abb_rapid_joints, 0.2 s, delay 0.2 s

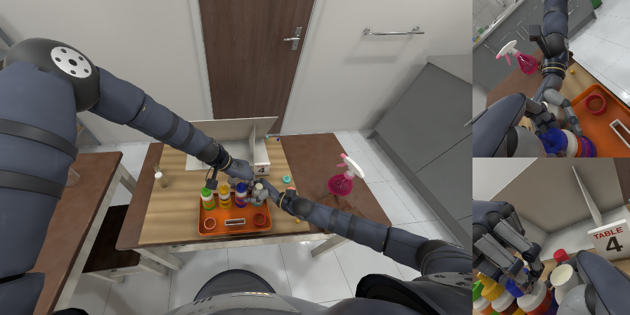R joints 16 48 -61 100 33 5 83, 449 -71 89, 3 93 -36, 100 -3 0, 34, tips 15 16 124, 21 66 126, 4 64 126, -13 57 122, -27 59 109. L joints 109 1 -147 96 24 13 73, 443 -55 141, 0 0 -100, 6 100 0, 27, tips 16 -24 124, 23 -65 125, 5 -66 125, -10 -43 56, -22 -42 51. Torso joints 744. Base. Camera 126 -8 700, 63 -6 -77, -9 -100 0
T_ROB_R: MoveAbsJ [16.1,48.2,-60.5,100.0,33.3,5.1,83.3], vmax, fine, tool0;
T_ROB_R: g_MoveTo 34.1;
T_ROB_R: Set_thumb [14.8,15.6,124.5];
T_ROB_R: Set_index [21.3,65.7,126.2];
T_ROB_R: Set_middle [3.8,63.7,125.8];
T_ROB_R: Set_ring [-12.7,57.4,121.9];
T_ROB_R: Set_little [-27.3,59.2,109.3];
T_ROB_L: MoveAbsJ [108.7,1.0,-146.7,95.6,23.7,13.2,73.4], vmax, fine, tool0;
T_ROB_L: g_MoveTo 27.2;
T_ROB_L: Set_thumb [16.2,-23.6,124.5];
T_ROB_L: Set_index [23.3,-65.4,125.4];
T_ROB_L: Set_middle [5.3,-66.1,125.0];
T_ROB_L: Set_ring [-10.1,-42.6,56.0];
T_ROB_L: Set_little [-21.8,-41.7,51.2];
Set_torso [743.7];
Set_base [0.0,0.0,0.0];

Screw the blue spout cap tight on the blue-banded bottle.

T_ROB_R: MoveAbsJ [16.1,47.9,-60.5,100.0,33.3,5.1,83.2], vmax, fine, tool0;
T_ROB_R: g_MoveTo 19.6;
T_ROB_R: Set_thumb [16.2,46.2,117.3];
T_ROB_R: Set_index [20.1,47.0,119.4];
T_ROB_R: Set_middle [4.1,54.8,122.1];
T_ROB_R: Set_ring [-11.8,55.4,121.0];
T_ROB_R: Set_little [-27.0,58.2,109.1];
T_ROB_L: MoveAbsJ [105.1,-0.6,-144.3,84.8,4.1,32.7,74.0], vmax, fine, tool0;
T_ROB_L: g_MoveTo 12.6;
T_ROB_L: Set_thumb [16.3,-53.5,114.5];
T_ROB_L: Set_index [21.6,-50.9,120.5];
T_ROB_L: Set_middle [5.3,-53.0,119.9];
T_ROB_L: Set_ring [-10.6,-42.1,56.5];
T_ROB_L: Set_little [-21.2,-41.1,51.7];
Set_base [-0.2,0.0,0.0];
